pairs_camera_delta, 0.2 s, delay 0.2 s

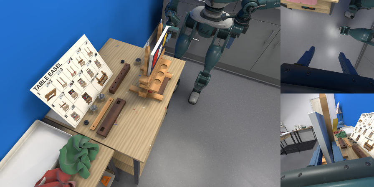R 129 -296 1041, -38 76 -53, -92 -33 20, 27. L 488 -280 1005, -2 58 82, 49 -71 51, 70. Base. Camera 921, 1 -57 -82

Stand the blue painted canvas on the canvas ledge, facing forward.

R: position x=+5 y=-14 z=+8 | L: position x=+0 y=+0 z=+0 rotation rx=+0.0 ry=+0.1 rz=-0.1 | base forward=+0 left=+0 turn_left=+0.0
